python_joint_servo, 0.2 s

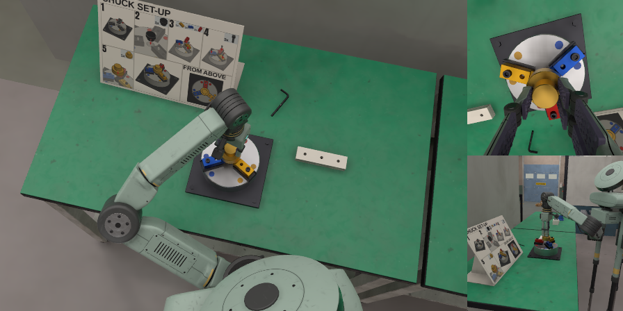R joints -60 109 60 114 59 108 153, 597 -12 1000, 0 0 -100, 59 81 0, 35. Torso joints 568. Base. Camera 124 72 2256, 34 -7 -94, -16 -99 1
arm.servo_j([-1.052, 1.896, 1.043, 1.983, 1.036, 1.885, 2.663])
arm.gripper.move(0.035)
torso.move(0.568)
base.move(0.000, 0.000, 0.000)

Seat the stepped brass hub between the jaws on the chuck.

arm.servo_j([-1.055, 1.889, 1.047, 1.995, 1.041, 1.880, 2.659])
arm.gripper.move(0.000)
